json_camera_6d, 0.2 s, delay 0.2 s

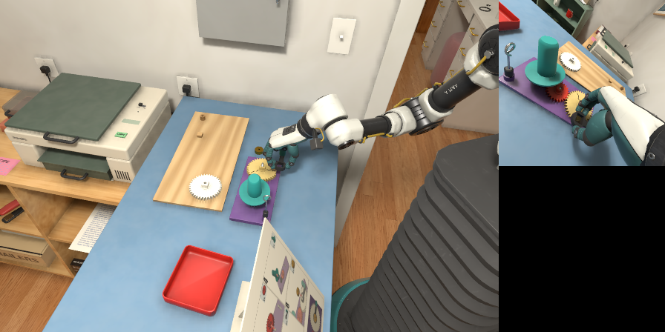R 90 -6 1019, -2 70 71, -98 -16 14, 26, tips 15 25 124, 24 66 126, 6 66 125, -10 41 58, -21 41 52. Base. Camera 783, 2 -70 -71
{"arm": {"position": [0.090, -0.006, 1.019], "rotation": [-0.211, 0.694, -0.688, -0.977, -0.163, 0.135], "gripper": 0.026, "thumb": [0.015, 0.025, 0.124], "index": [0.024, 0.066, 0.126], "middle": [0.006, 0.066, 0.125], "ring": [-0.010, 0.041, 0.058], "little": [-0.021, 0.041, 0.052]}, "base": [0.000, 0.000, 0.000]}

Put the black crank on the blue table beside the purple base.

{"arm": {"position": [0.145, 0.034, 1.034], "rotation": [-0.211, 0.694, -0.688, -0.977, -0.161, 0.137], "gripper": 0.011, "thumb": [0.016, 0.039, 0.121], "index": [0.022, 0.058, 0.123], "middle": [0.006, 0.060, 0.123], "ring": [-0.011, 0.042, 0.057], "little": [-0.021, 0.042, 0.051]}, "base": [0.000, 0.000, 0.000]}
